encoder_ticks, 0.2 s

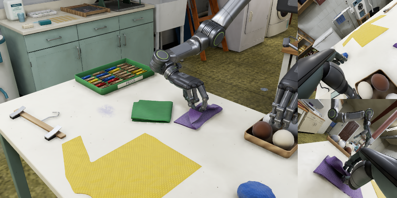R joints 41 17 46 79 -91 -99, 695 -171 34, 4 43 -90, -11 90 42, 18, tips 18 36 148, 29 72 150, 8 73 149, -12 47 75, -25 47 69. L joints 34 -1 100 -5 -96 9, 713 159 158, 0 0 -100, -100 0 0, 114, tips 18 13 147, 25 -124 148, 5 -125 149, -15 -125 145, -33 -123 122. Torso joints 882. Camera 1521 433 614, -60 -65 -47, -73 69 -2
2511,2238,2575,2944,1015,917,18,18,36,148,29,72,150,8,73,149,-12,47,75,-25,47,69,2438,2033,3187,1993,955,2148,114,18,13,147,25,-124,148,5,-125,149,-15,-125,145,-33,-123,122,882

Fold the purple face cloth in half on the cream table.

2499,2237,2636,2887,1013,961,27,18,33,148,28,78,149,8,79,149,-12,48,78,-25,47,70,2438,2034,3187,1992,955,2148,114,18,13,147,25,-124,148,5,-125,149,-15,-125,145,-33,-123,122,882
